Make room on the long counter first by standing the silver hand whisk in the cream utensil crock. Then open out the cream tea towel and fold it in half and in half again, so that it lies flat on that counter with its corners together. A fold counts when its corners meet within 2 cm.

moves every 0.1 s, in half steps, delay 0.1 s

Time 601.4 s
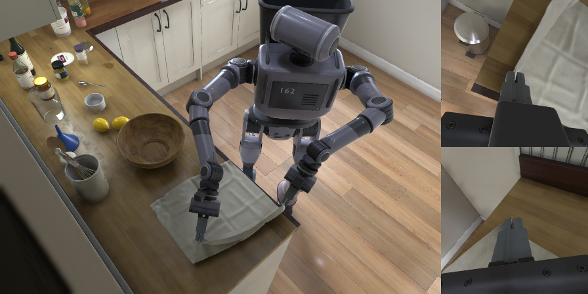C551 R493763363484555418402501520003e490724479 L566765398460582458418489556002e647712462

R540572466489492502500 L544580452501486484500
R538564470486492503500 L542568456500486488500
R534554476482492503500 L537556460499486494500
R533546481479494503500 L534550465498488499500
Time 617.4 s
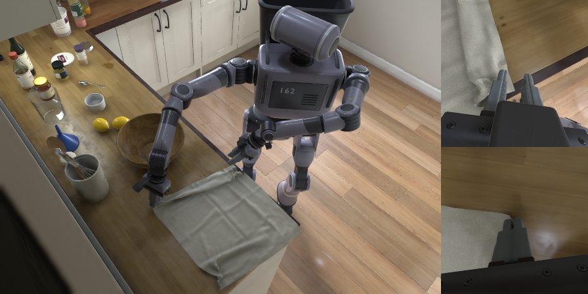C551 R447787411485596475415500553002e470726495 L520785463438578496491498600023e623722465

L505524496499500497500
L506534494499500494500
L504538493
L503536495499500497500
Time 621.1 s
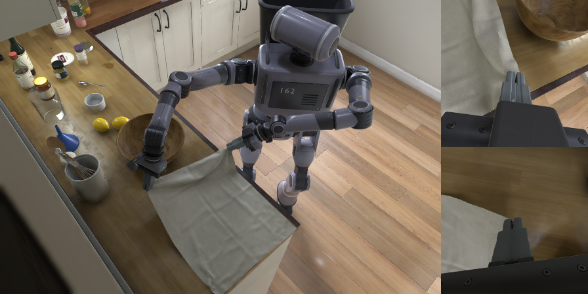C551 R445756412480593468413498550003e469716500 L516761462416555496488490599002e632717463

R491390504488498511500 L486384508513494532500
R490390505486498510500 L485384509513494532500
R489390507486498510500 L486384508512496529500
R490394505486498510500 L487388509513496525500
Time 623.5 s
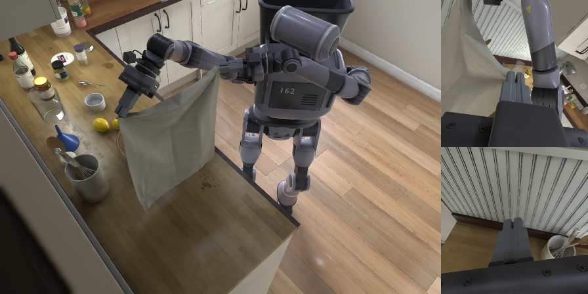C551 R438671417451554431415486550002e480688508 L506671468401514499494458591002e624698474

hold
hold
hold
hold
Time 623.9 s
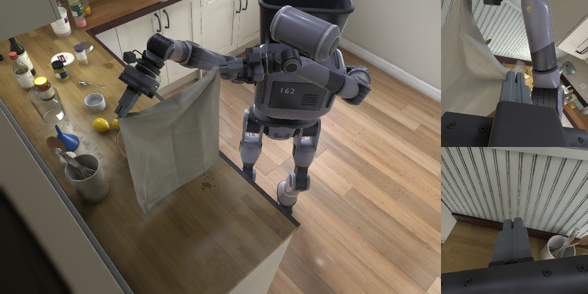C551 R438671417451554431415486550002e480688508 L506671468401514499494458591002e624698474

hold
hold
hold
hold
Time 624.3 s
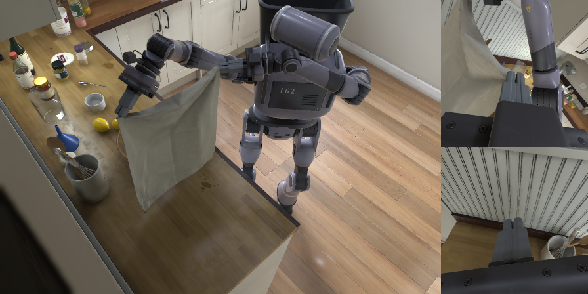C551 R438671417451554431415486550002e480688508 L506671468401514499494458591002e624698474

hold
hold
hold
hold
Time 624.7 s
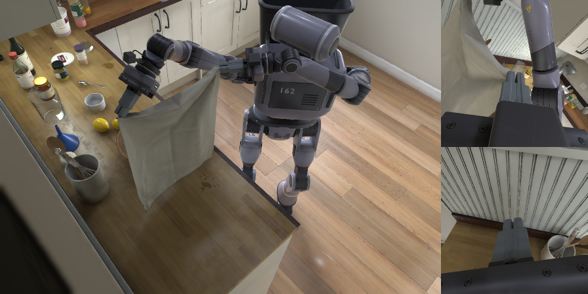C551 R438671417451554431415486550002e480688508 L506671468401514499494458591002e624698474

hold
hold
hold
hold
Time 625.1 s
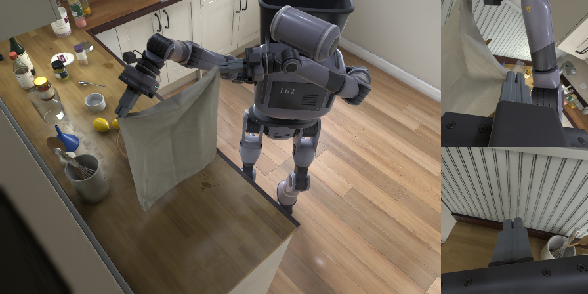C551 R438671417451554431415486550002e480688508 L506671468401514499494458591002e624698474

hold
hold
hold
hold
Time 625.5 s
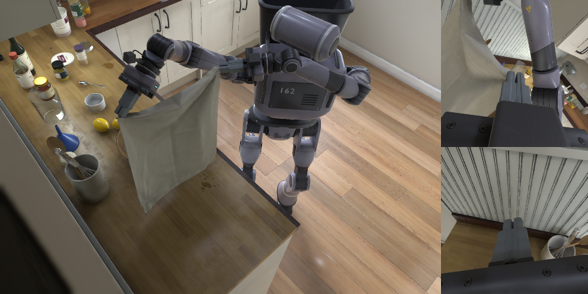C551 R438671417451554431415486550002e480688508 L506671468401514499494458591002e624698474

hold
hold
hold
hold
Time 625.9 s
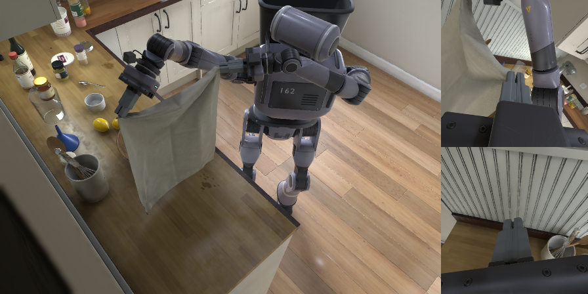C551 R438671417451554431415486550002e480688508 L506671468401514499494458591002e624698474

hold
hold
hold
hold
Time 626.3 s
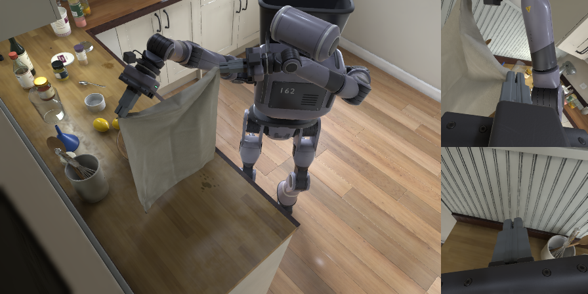C551 R438671417451554431415486550002e480688508 L506671468401514499494458591002e624698474

hold
hold
hold
hold
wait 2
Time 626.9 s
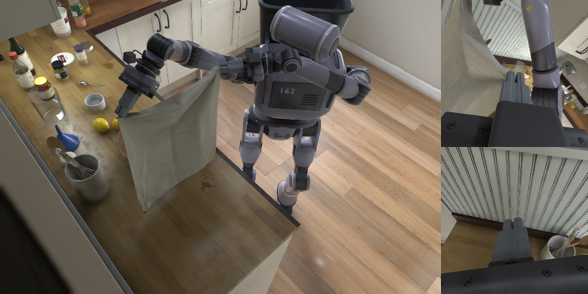C551 R438671417451554431415486550002e480688508 L506671468401514499494458591002e624698474

hold
hold
hold
hold
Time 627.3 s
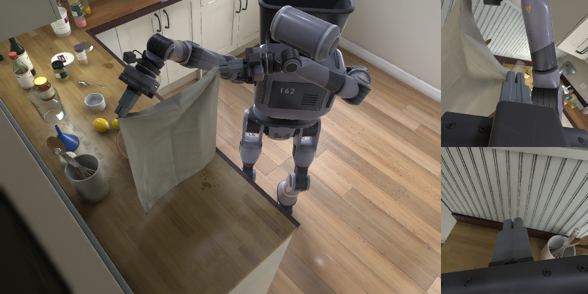C551 R438671417451554431415486550002e480688508 L506671468401514499494458591002e624698474

hold
hold
hold
hold
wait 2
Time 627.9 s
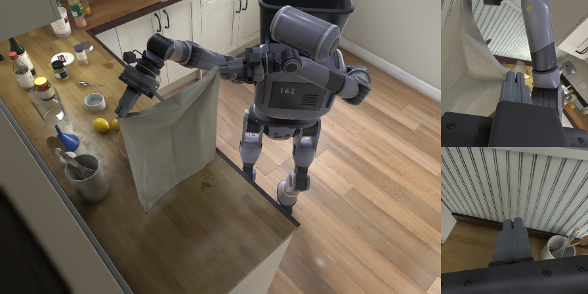C551 R438671417451554431415486550002e480688508 L506671468401514499494458591002e624698474

hold
hold
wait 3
R501500498 L503502499
R507508485499498497500 L509510489500498500500
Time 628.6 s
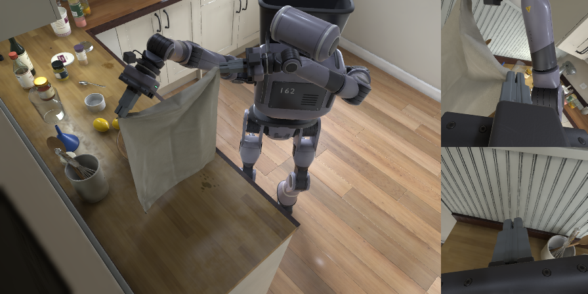C551 R438671417451554431415486550002e480688508 L506671468401514499494458591002e624698474

R516520470498498496500 L520520475501494498500
R528534452497496493500 L537532457502490497500
R539544439495494492500 L548542447502486494500
R548544436495494490500 L553544439501484487500
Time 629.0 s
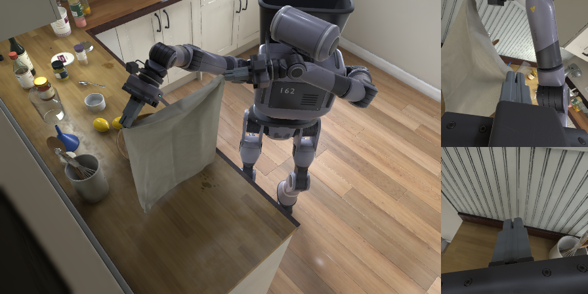C551 R442677409454554430413490549002e480689505 L512676462401515494488458590002e629699471

R554538437493494489500 L553540439503482481500e550486496
R555528440491492492500 L552530441505482477500
R551522442487492494500 L551522442504480474500
R546518446489494495500 L545518448504482474500
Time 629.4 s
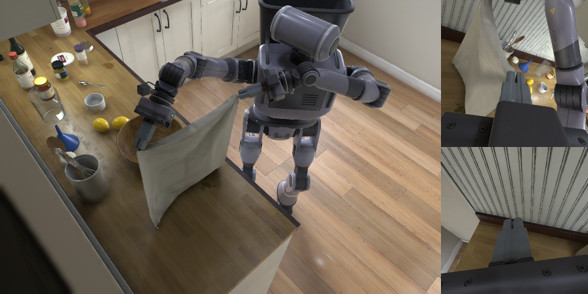C551 R453684396461553425411499545002e483692499 L523684449406529482471459586002e639697469

R538514455490496496500 L539514456504486479500
R528508470492496497500 L526510469504490486500
R516504482494498498500 L516506482504492490500
R505502492 L507502493
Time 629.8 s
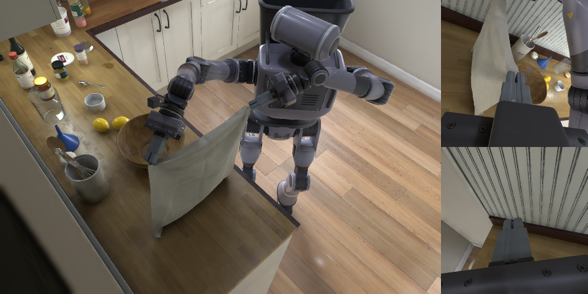C551 R460687387465549420409504542002e486695495 L530687441413541474457461582002e642694470

hold
hold
hold
hold
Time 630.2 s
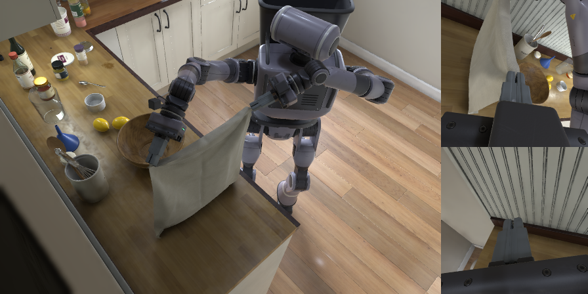C551 R461687387465548420409505542002e486695494 L531687440414543473456461581002e642693471

hold
hold
hold
hold
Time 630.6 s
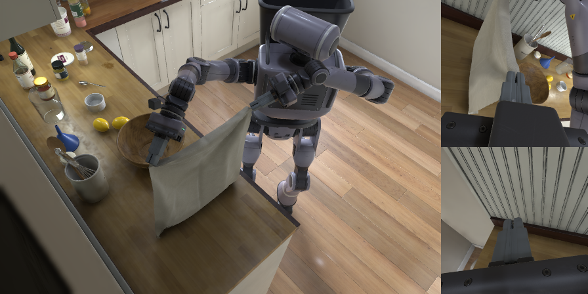C551 R461687387465548420409505542002e486695494 L531687440414543473456461581002e642693471

hold
hold
hold
hold
